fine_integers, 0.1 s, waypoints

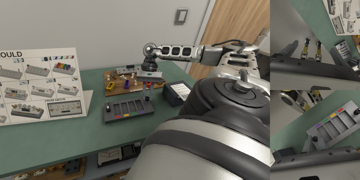R 253 -384 66, -27 49 -83, 88 48 -1, 18. L 434 41 305, 0 0 -100, 0 -100 0, 110. Base. Head -53 40. Camera 91 -68 403, 46 -62 -64, -80 -60 0
25315,-38370,6630,-13330,-22293,-3968,1842,43441,4120,30463,31408,26,16,11000,0,0,0,-9320,6939

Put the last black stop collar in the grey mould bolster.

25266,-38449,4378,-13331,-22300,-3966,844,43481,4112,30440,31409,26,16,11000,13,6,7,-9265,6918
